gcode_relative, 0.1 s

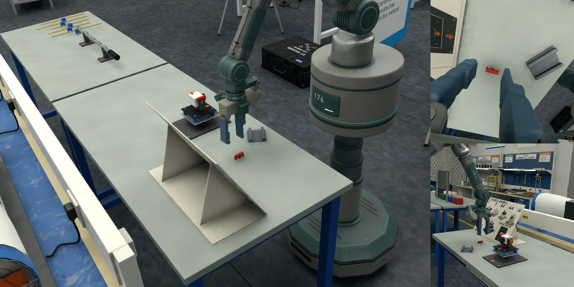R 562 -12 79, -1 -1 -100, -100 -8 1, 48. Base. Camera 1262 1044 915, -41 -72 -56, -83 55 -9

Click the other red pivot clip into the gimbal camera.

G91 G1 X0.2 Y2.2 Z-6.2 A0.1 B-0.2 C0.0 S48.2
